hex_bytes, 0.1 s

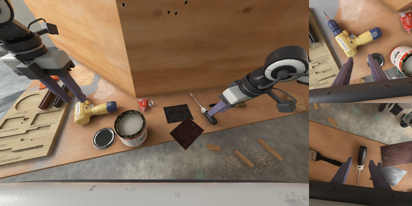R 278 383 257, -6 98 16, -94 0 -35, 52. L -296 288 249, 0 100 0, 100 0 0, 46. Base. Head 0 52. Camera 1365, 0 78 62, 100 0 0

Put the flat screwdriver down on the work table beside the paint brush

81381989980680081C974800800800800800800A4B800800800800800
